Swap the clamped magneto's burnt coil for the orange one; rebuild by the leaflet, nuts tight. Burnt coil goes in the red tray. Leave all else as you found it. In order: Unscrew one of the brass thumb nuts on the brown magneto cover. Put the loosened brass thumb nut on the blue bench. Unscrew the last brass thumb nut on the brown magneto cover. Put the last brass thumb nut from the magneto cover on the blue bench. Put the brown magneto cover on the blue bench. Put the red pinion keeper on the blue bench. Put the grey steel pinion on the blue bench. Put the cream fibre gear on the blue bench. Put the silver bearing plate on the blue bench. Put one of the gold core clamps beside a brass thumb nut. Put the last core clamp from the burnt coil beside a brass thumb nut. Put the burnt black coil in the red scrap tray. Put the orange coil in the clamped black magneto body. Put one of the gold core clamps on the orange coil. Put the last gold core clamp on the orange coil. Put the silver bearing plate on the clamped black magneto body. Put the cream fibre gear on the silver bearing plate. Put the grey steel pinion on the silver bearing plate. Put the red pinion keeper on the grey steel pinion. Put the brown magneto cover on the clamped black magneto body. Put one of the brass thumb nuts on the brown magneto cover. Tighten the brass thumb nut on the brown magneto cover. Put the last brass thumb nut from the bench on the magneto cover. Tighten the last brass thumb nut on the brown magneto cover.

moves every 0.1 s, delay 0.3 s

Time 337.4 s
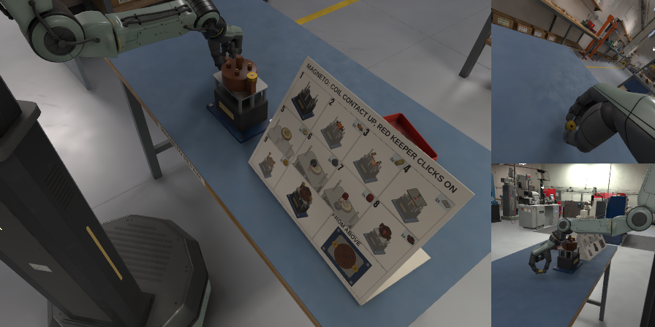C551 R483675496501600500543499590017t520537648i530573650m508574650r486552568e406599417

R500487500500498500500
R500473499500496500500
R500462497500494500500
R501454494500493500500
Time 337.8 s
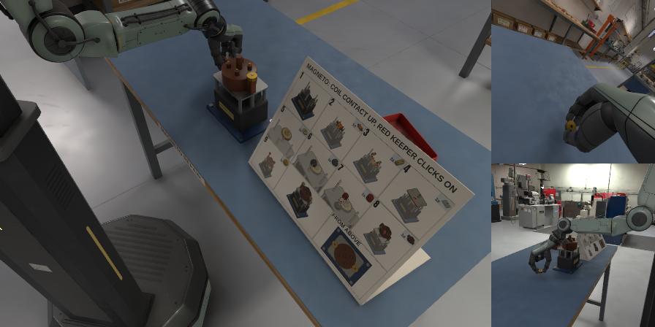C551 R483674496500600500543500590017t520537648i530573650m508574650r486552568e406599417

R502451490500493501500
R502453485499492501500
R503456480499490501500
R504459473500490501500
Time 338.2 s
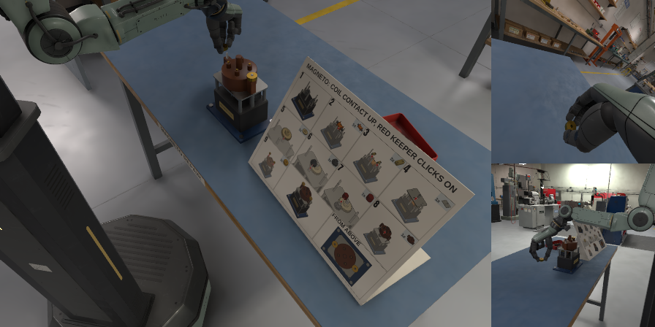C551 R483655494501600501534499594017t520537648i530573650m508574650r486552568e405599416

R505465466500490501500
R505472460499490501500
R505481458499490501500
R506489459499491501500
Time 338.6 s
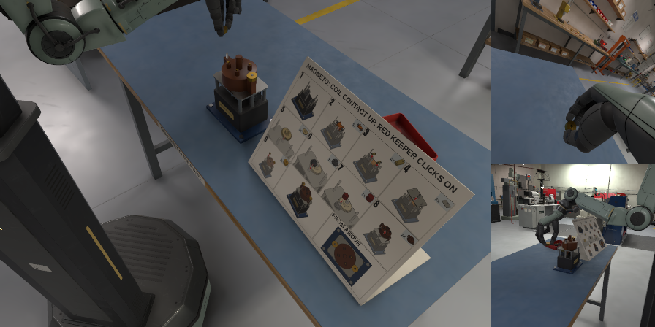C551 R484638486501600501523499597017t520537648i530573650m508574650r486552568e407599415

R506496463499493501500
R505500469499495500500
R503505477499496500500
R501509485499496501500
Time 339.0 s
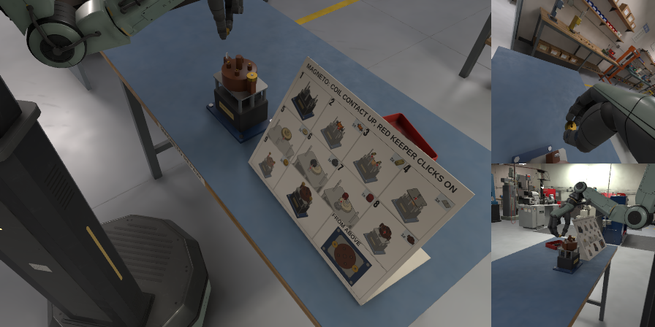C551 R487629466501600502507498600017t520537648i530573650m508574650r486552568e410599412

R501510493
R501507498
R500504500
hold
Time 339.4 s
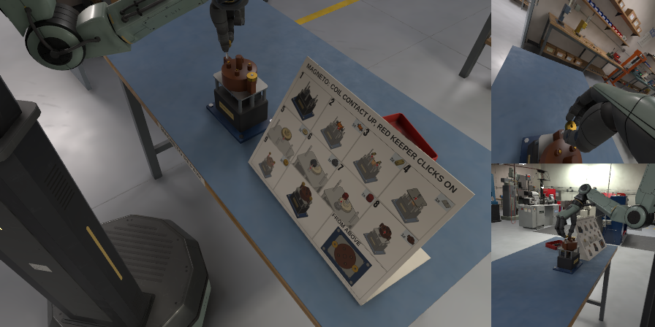C551 R488631457500600501501499600017t520537648i530573650m508574650r486552568e411598410

hold
hold
hold
hold
R500500500
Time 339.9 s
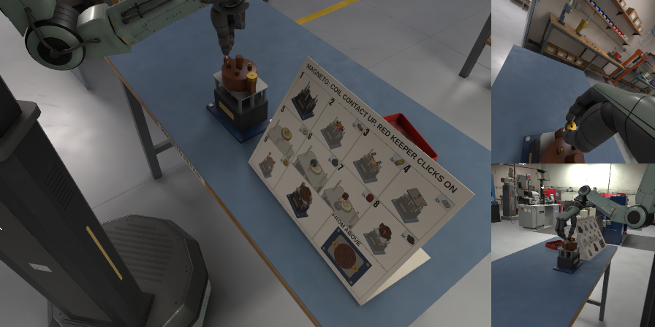C551 R488633456500600501501499600017t520537648i530573650m508574650r486552568e411598410

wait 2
R500502500500500499500
R499503500500500498500
R499504499
R499505499
R500505500
R500504500
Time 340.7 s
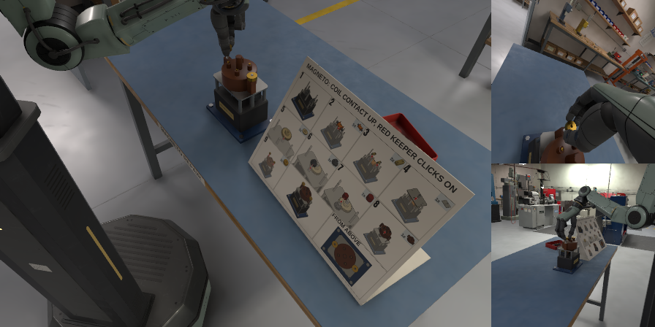C551 R488634456501600501501499600017t520537648i530573650m508574650r486552568e410599410

R500502500
hold
hold
R500504500
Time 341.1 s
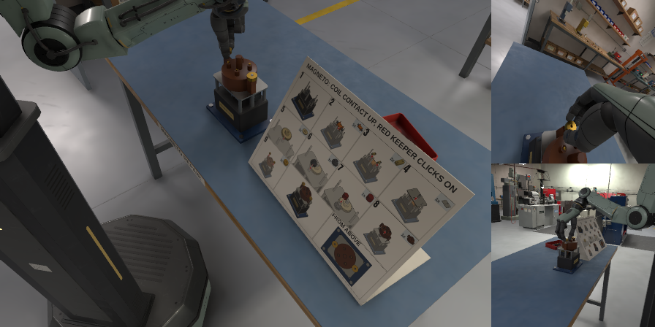C551 R488636456502600501501499600017t520537648i530573650m508574650r486552568e409599410

R500507500500501500500
R499505500500508500500
R500502500500515499500
R500501500500518499500
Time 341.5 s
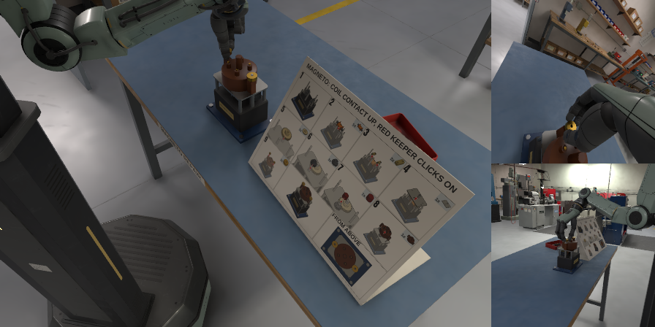C551 R488637456502600501501499600017t520537648i530573650m508574650r486552568e409599410

R500501500500519500500
R500501500500519500500
R500501500500518500500
R500500499500511500500
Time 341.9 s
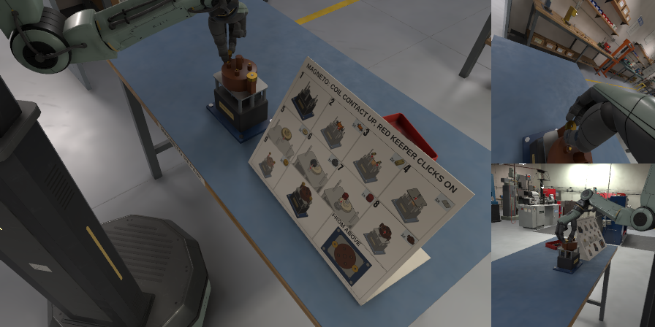C551 R488638456502600500519499598017t519538648i530573650m508575650r486552568e403600409

hold
hold
R500501499500500501500t500507498i500496499m499495499
R500500499t500503499i500499499m500498499
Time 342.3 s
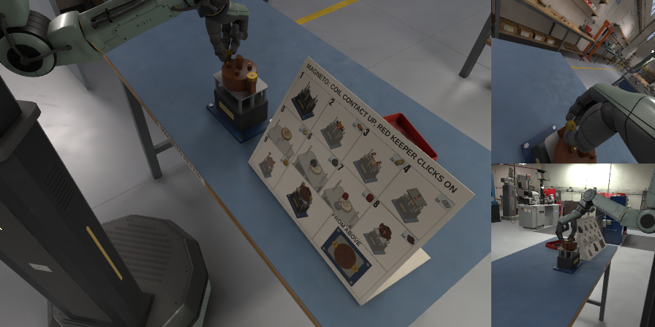C551 R487638457502600500542499591017t519538648i530573650m508575650r486552568e397600408

R499500498500500501500t500499500i500501500m501500500
R498501496m500501500
R497500494t500499500i499500500
R494501493t500498500i499500499m500500499
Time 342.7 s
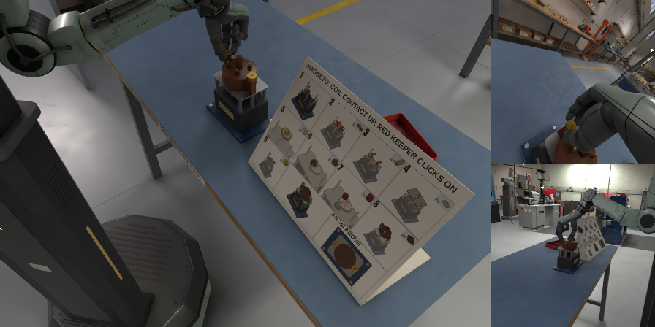C551 R487638456501600500543499591018t519538648i531574650m508576650r486552568e397600408

R483501495t500496500i499500499m500500499
R475501496t500493500i499504499m500502498r500498503
R487502488t500490500i500509499m500500497r500497507
R509501480t501489500i500511500m500500496r500497508
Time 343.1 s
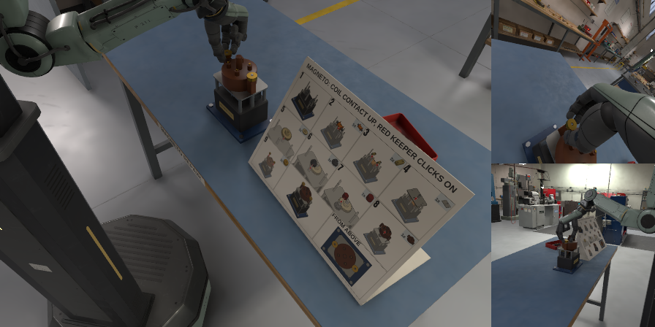C551 R487638455501600501543499590025t519537648i531580651m508582651r486552568e396600408

R526501482t501489500i501510500m498498496r500499507
R529502490t500493500m497490496r500500505
R514500502m498490498r500500503
R492499514i497492500m500498501
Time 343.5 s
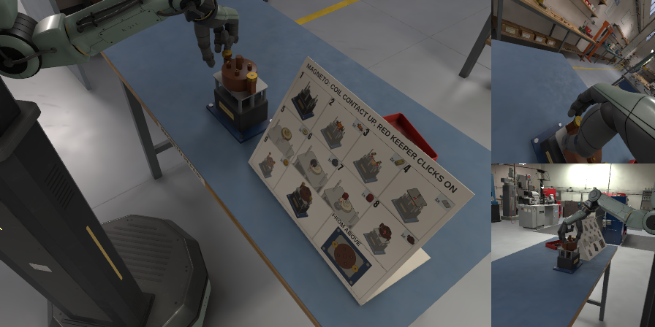C551 R481638453501600501542499591045t519528648i530585649m510599651r486549573e392601407

R486499513m501500502
Rr500500501
Ri500501500m500501501
hold
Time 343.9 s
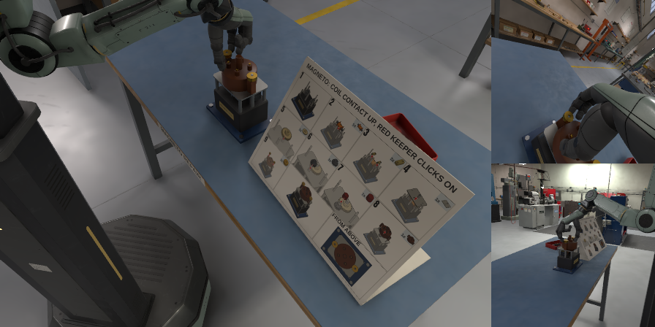C551 R488638452500600500542500591054t519519648i531594650m507591648r486549579e397600408

R502500500
hold
R491499501
R478500502
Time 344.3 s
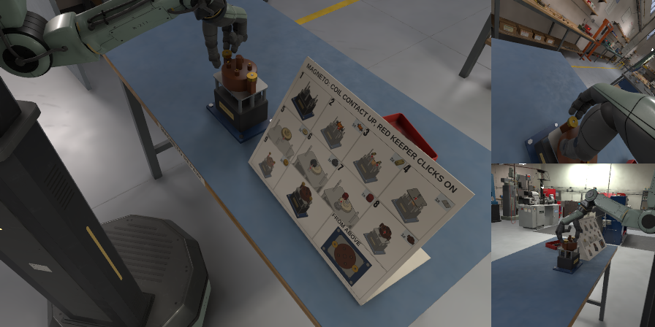C551 R486638454500600500543500590054t519519648i530592650m508593650r486549580e396600408

R483501496
R503500485m500498500
R521500482
R531501486m499490498
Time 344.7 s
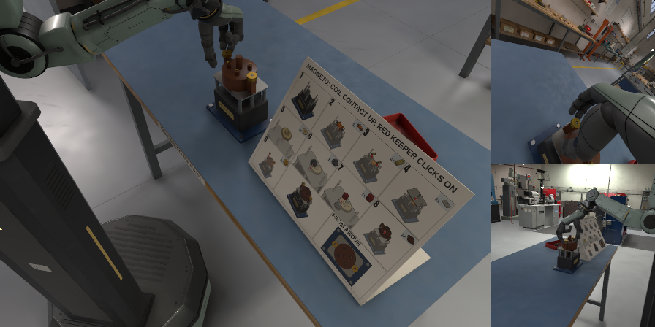C551 R482638455500600500543500591055t519519648i530593650m508594650r486549580e392601407

R521501497i500498500m499486498
R500500510i498492500m500495499
R481500515i499492499m500501500
R470500510
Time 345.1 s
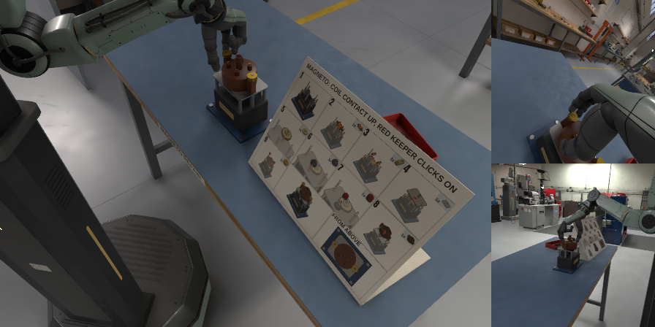C551 R487638450500600501542499591059t519519648i532600650m508595650r486549580e397600407

R480499499i500499500
R502500485i500502501m500498500
R521501482m500496500
R532501486m498490499
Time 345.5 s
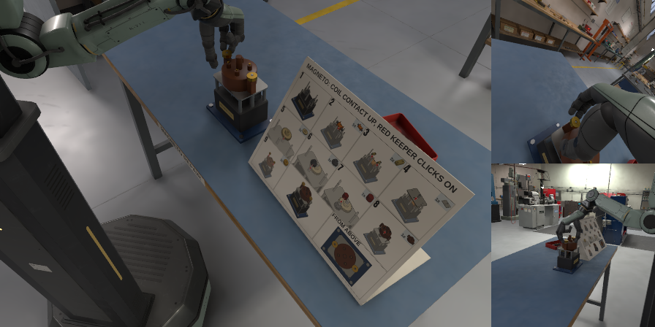C551 R482638454500600500543500590054t519519648i530590649m508595650r486549580e392601407

R522501496m498486498
R500500510m499495499
R481499515i499493499m500501500
R471499510i499495499
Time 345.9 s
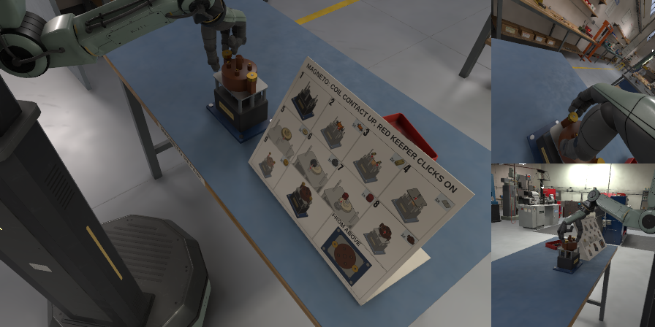C551 R487638450500600501542499591059t519519648i533600651m508595650r486549580e396600407

R480500499i500499500
R502501485i500501500
R521501482i501502500
R531501486m499490499
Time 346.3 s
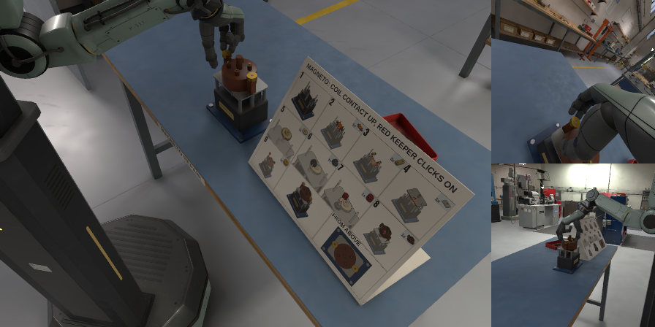C551 R482638454501600500543500590054t519519648i530591650m508595650r486549580e392601407

R522501496m499486498
R501500509i497492500m500495499
R481500515i498492500m500501500
R471500511
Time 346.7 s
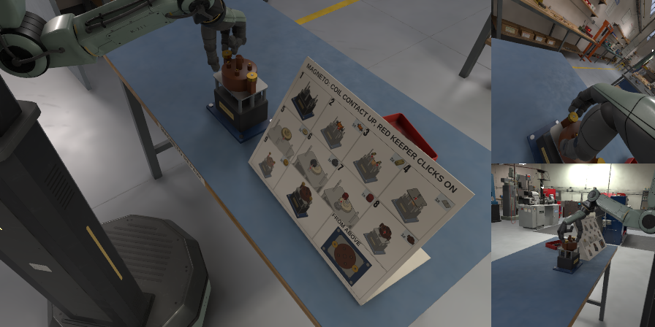C551 R485638451500600501542499591060t519519648i533597650m508600651r486549580e396600407

R480499499i500499500
R502500485i500502500
R521501482
R532501486m498490499
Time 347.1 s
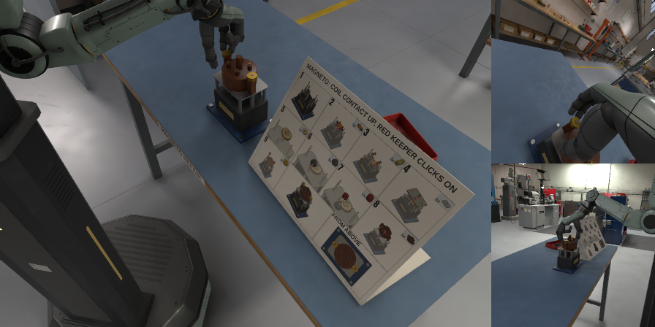C551 R482638454500600500543500590054t519519648i530591650m508595650r486549580e392601407

R522500496m498486499
R501500509i498492499m499494499
R481500515i499493500m500501500
R470499511i499495499
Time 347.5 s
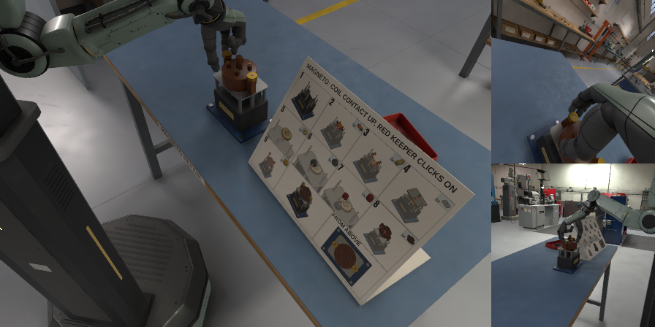C551 R487638450500600501542499591059t519519648i533600650m508596650r486549580e396600407

R480499499i500499500
R503501485i500501500
R522501482
R532501486m499490498
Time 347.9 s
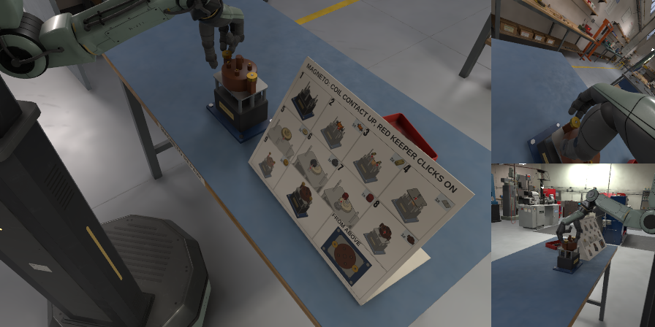C551 R484638454500600500543500590054t519519648i531592650m508593650r486549580e392601407

R522501496m499486498
R501500509m500495500
R481499515i499493500m500501501
R470499511i499495500
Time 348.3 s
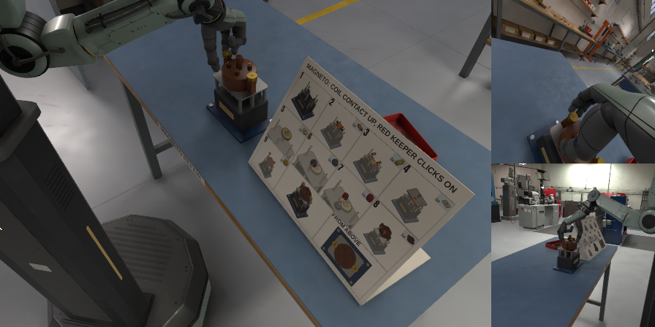C551 R487638450500600501542499591059t519519648i533599650m508595650r486549580e396600407

R480500499i500499500
R503501485i500502500m500498499
R522501482
R532501485m498491498
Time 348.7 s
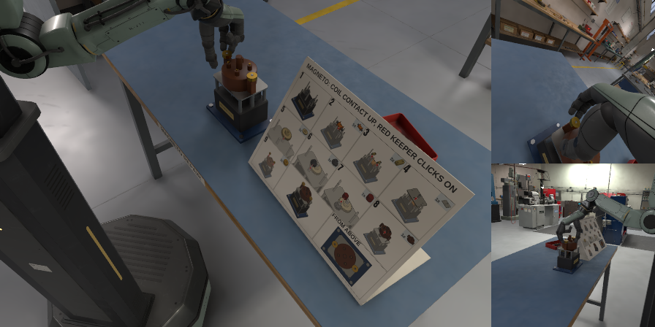C551 R482638454500600500543500590054t519519648i530591650m508595651r486549580e392601407

R522500496i500499500m498486498
R500500510i498492499m499495499
R481500516i499492499m500500501
R471499510i499495500m500502501
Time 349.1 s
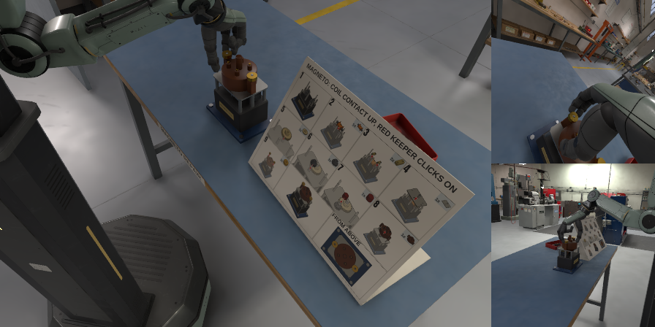C551 R485639451500600501542499591060t519519648i532597650m509600651r486549580e396600407

R480499498i500500501
R502501485
R521501482m500496499
R532501485m499490498
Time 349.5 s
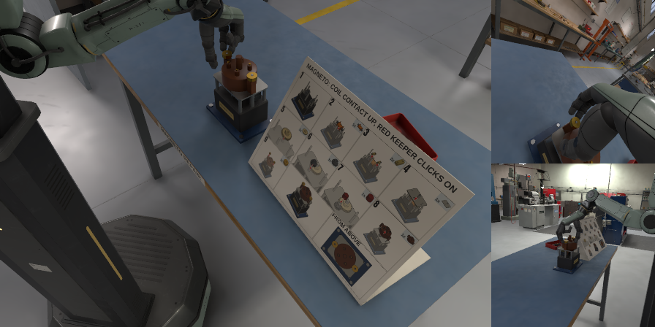C551 R482638454501600500543500590054t519519648i530591649m508595650r486549580e392601407

R522500496m499486498
R501500510i497492499m500494499
R481500515i498492499m500500501
R471500510m500503500
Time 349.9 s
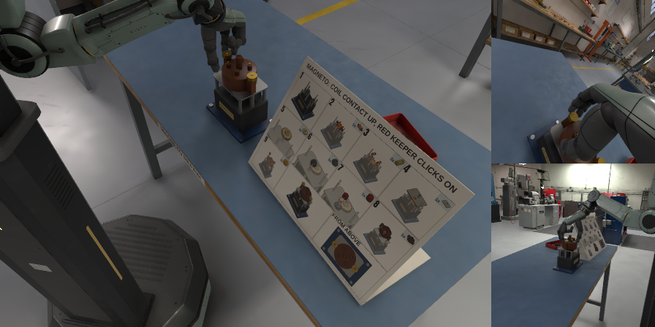C551 R487639450500600501542499591059t519519648i533600651m508595650r486549580e396600407

R481499499i500499500m500502500
R502500485i501502500
R521501482
R532501486m499490498
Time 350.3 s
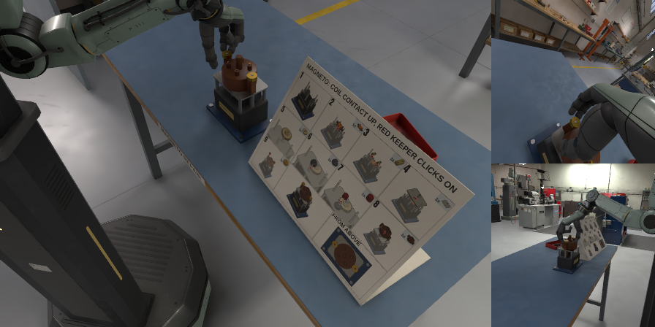C551 R482639454500600500543500590054t519519648i530591650m508595650r486549580e392601407

R522500496m498486498
R501500509i497492500m499494500
R481500515i498492500m500500501
R471499511m500503501
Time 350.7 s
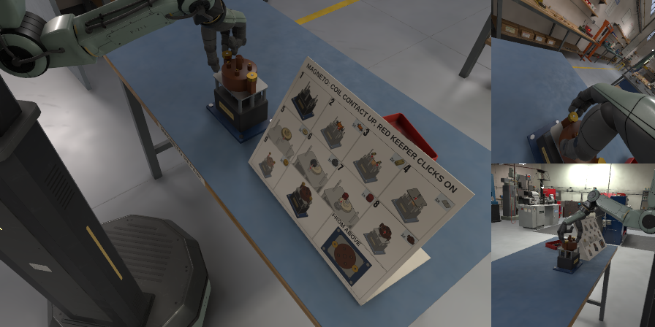C551 R487639450500600501542499591059t519519648i533599650m508596650r486549580e396600407

R480499499i500499500
R502500485i500502500m501498499
R522501481
R532501486m499490498
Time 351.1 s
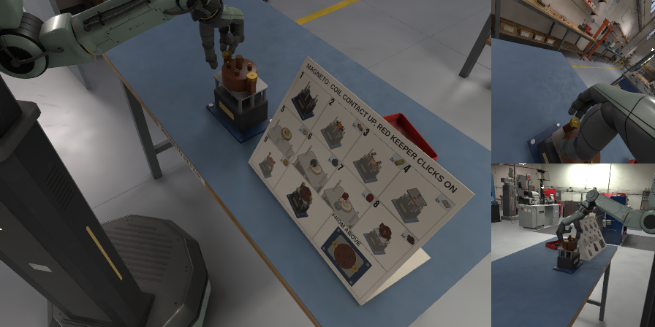C551 R482639454500600500543500590054t519519648i530591650m508594651r486549580e392601407

R522500497m498486498
R501500509i498492499m499494499
R489500514i499493499m500500501
R491499509i499495500m500502501
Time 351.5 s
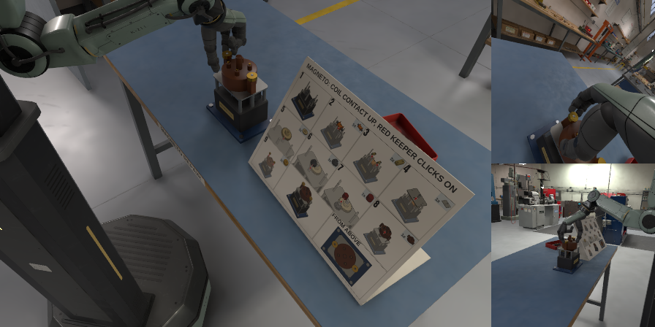C551 R485639451500600501542499591060t519519648i533598650m509600651r486549580e396600407

Ri500499500
Ri500501501m500501500
Rm500501500
Ri500501500
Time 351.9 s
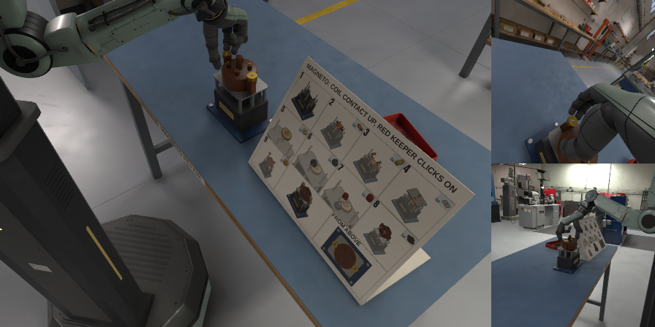C551 R486639454500600500543500591053t519519648i530591649m508591650r486549580e395600407

R497500500
R485500501
R478500501
R492501491
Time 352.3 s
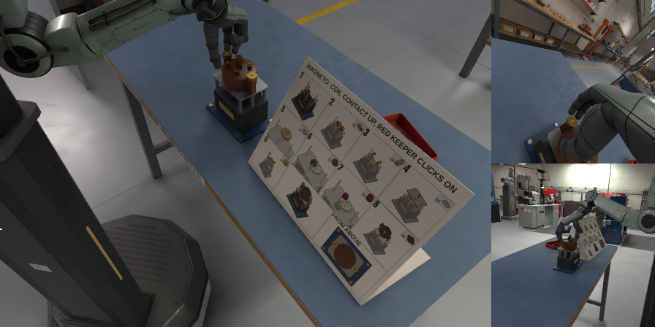C551 R486639454500600500543500590054t519519648i530592650m508593650r486549580e395600408

R512500482
R526500483m499494499
R529501490m498487498
R513501503m499488498
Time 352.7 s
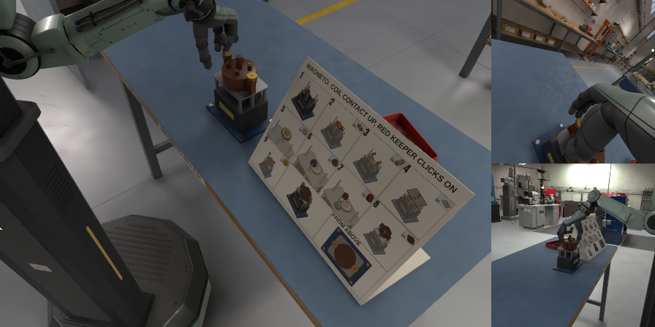C551 R481639453501600500542499591056t519519648i530592650m509598651r486549580e390601406

R490500514i498492500m500498500
R474499514i499494500m500502501
R471500506
R490501492i500501500
